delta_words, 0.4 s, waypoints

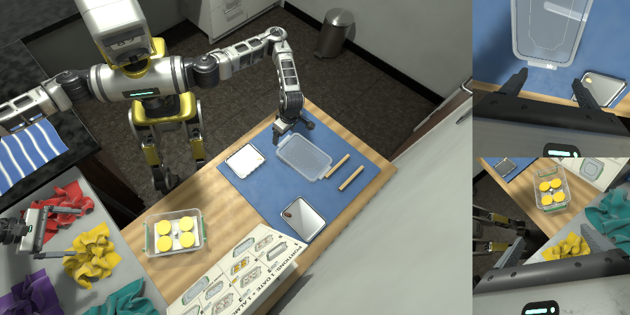R -483 761 144, 70 71 11, 16 0 -99, 110. L 183 870 542, 1 100 -1, -73 0 -69, 88. Base. Camera 960, -1 89 45, 100 1 0

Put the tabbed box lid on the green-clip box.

R right 0 L right 11 down 32 away 22 tipaway 1 ccw 2 B500500500
